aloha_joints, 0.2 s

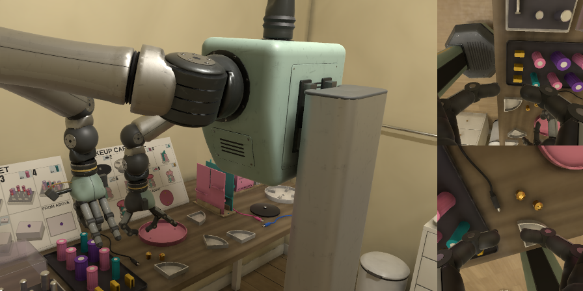R joints 80 1 -116 76 -66 -1 -86, 479 2 885, -6 -6 -100, -31 -95 8, 22, tips 0 -21 129, 23 103 129, 0 19 130, -23 103 129. L joints 104 47 -125 124 -64 -1 -26, 403 231 1012, -6 -3 -100, 99 -15 -5, 22, tips 0 21 129, 23 -101 130, 0 -19 131, -23 -101 130. Torso joints 886. Base. Camera -386 724 1492, 60 -75 -27, -77 -64 6
[1.824, 0.821, -2.181, 2.159, -1.115, -0.023, -0.450, 0.17, 0.000, 0.021, 0.129, 0.023, -0.101, 0.130, 0.000, -0.019, 0.131, -0.023, -0.101, 0.130, 1.403, 0.025, -2.027, 1.324, -1.156, -0.013, -1.497, 0.18, 0.000, -0.021, 0.129, 0.023, 0.103, 0.129, 0.000, 0.019, 0.130, -0.023, 0.103, 0.129, 0.886, 0.000, 0.000, 0.000]

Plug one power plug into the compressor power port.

[1.784, 0.815, -2.187, 2.136, -1.093, -0.053, -0.421, 0.18, 0.000, 0.021, 0.129, 0.023, -0.102, 0.129, 0.000, -0.019, 0.131, -0.023, -0.102, 0.129, 1.353, -0.042, -2.058, 1.167, -1.120, 0.003, -1.657, 0.18, 0.000, -0.021, 0.129, 0.023, 0.103, 0.129, 0.000, 0.019, 0.130, -0.023, 0.103, 0.129, 0.885, 0.000, 0.000, 0.001]
